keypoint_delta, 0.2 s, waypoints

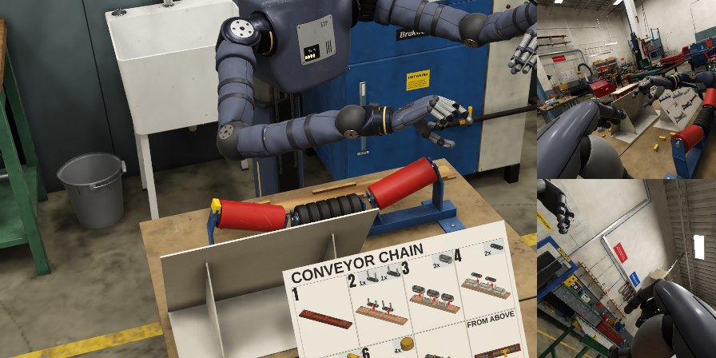R 343 774 1375, 80 50 -33, 53 -85 2, 30, tips 15 15 124, 15 79 126, 6 43 74, -10 40 66, -22 39 60. L 523 743 1606, -56 78 -29, 28 50 82, 96, tips 15 12 123, 21 -106 124, 4 -106 125, -13 -107 122, -28 -104 102. Camera 1079, -4 53 85, 100 7 0

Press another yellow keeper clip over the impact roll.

R512518483504494491501482483t500500500i500500500m500500500r500500500l500500499 L500500500
